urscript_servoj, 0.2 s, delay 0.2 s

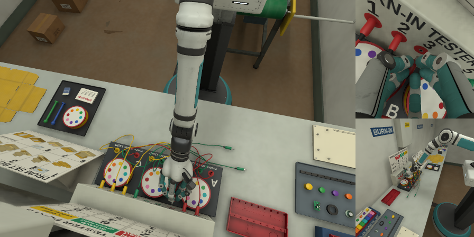R joints -4 66 84 4 -18 111, 814 63 136, 75 2 -67, -23 -93 -28, 17, tips 0 -17 147, 15 -5 146, 9 13 147, -9 14 147, -16 -6 147. Torso joints 850. Base. Camera 808 116 819, -37 -15 -92, -24 97 -6
servoj([-0.0673, 1.1465, 1.4639, 0.0700, -0.3057, 1.9288])
rq_move(228)
set_thumb([0.000, -0.017, 0.147])
set_index([0.015, -0.005, 0.146])
set_middle([0.009, 0.013, 0.147])
set_ring([-0.009, 0.014, 0.147])
set_little([-0.016, -0.006, 0.147])
set_torso([0.850])
set_base([0.000, 0.000, 0.0000])

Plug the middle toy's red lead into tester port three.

servoj([-0.0675, 1.1415, 1.4758, 0.0685, -0.3124, 1.9304])
rq_move(231)
set_index([0.015, -0.005, 0.147])
set_middle([0.010, 0.013, 0.147])
set_ring([-0.009, 0.009, 0.144])
set_little([-0.013, -0.002, 0.145])
set_base([0.000, 0.000, 0.0002])
